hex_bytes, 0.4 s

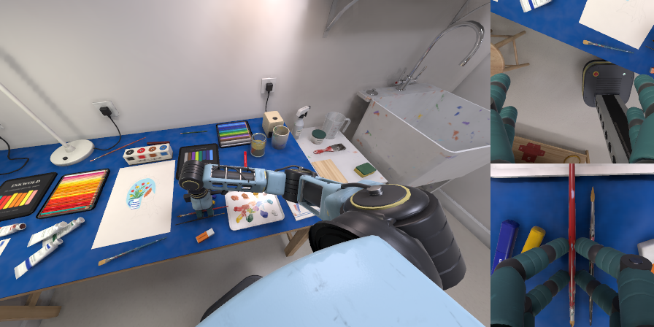R -146 591 280, 0 100 1, 21 1 -98, 3, tips 19 -10 130, 19 10 131, -19 10 131, -19 -10 131. L -502 209 78, 0 100 0, 83 0 56, 112, tips 19 66 131, 19 -66 131, -19 -66 131, -19 66 131. Base. Head -34 49. Camera 613, 0 75 66, 100 0 0

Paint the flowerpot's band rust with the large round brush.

8018077E4800800800FFF800800800800800800800800800800800800800800800800800800000800800800800800800800800800800800800800800800800800
